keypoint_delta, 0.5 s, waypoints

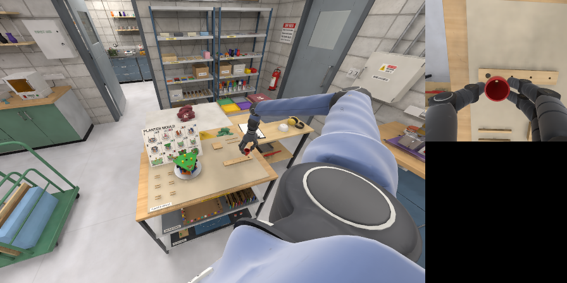R 271 783 803, -1 100 0, -96 0 -29, 41, tips 0 -32 176, 15 31 178, -15 32 178. Base. Camera 1752, 0 65 76, 100 0 0

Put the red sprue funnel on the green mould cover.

R319450464482500504519500493t500511497i500491498m500491498 B500500500
